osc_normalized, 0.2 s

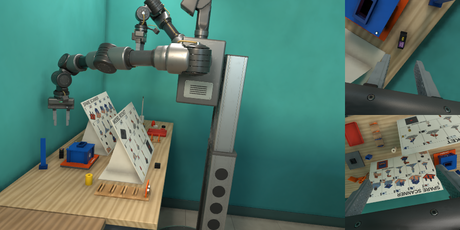R 354 -157 518, 0 0 -100, 0 100 0, 110. L 664 76 174, 0 -1 -100, 93 37 0, 42. Base. Camera 120 1257 546, 2 -97 -23, -99 -4 10

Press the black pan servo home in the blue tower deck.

[-0.005, -0.001, -0.028, 0.000, 0.000, 0.000, -1.00, -0.002, -0.001, -0.020, 0.000, 0.000, 0.000, 0.24, 0.000, 0.000, 0.000]
